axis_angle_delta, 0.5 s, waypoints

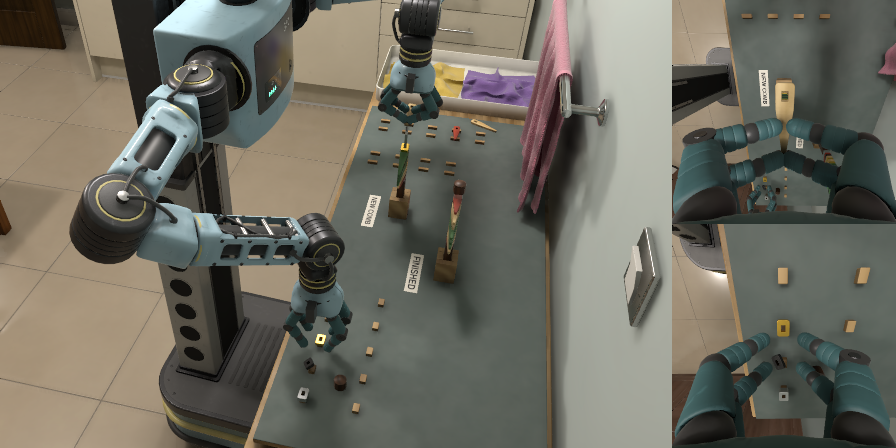R 305 -349 61, 1 0 -100, 100 6 1, 27, tips 19 -22 131, 19 22 131, -19 21 131, -19 -21 131. L 364 68 253, -1 1 -100, 100 5 -1, 2, tips 19 10 109, 19 -9 109, -19 -6 108, -19 6 108. Base. Camera 527 -1064 976, -20 73 -66, 96 27 2

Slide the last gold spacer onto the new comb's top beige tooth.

right position: 0.0 0.0 0.0; gripper: 2.8; thumb: 0.0 0.0 0.0; index: 0.0 0.0 0.0; middle: 0.0 -0.1 0.0; ring: 0.0 0.0 0.0
left position: 0.3 -3.5 -1.5; rotation: -0.83 -0.53 0.17 0.6; gripper: 0.0; thumb: 0.0 -0.1 -0.1; index: 0.0 0.3 -0.2; middle: 0.0 0.3 -0.2; ring: 0.0 -0.3 -0.2
base: 0.0 0.0 0.0
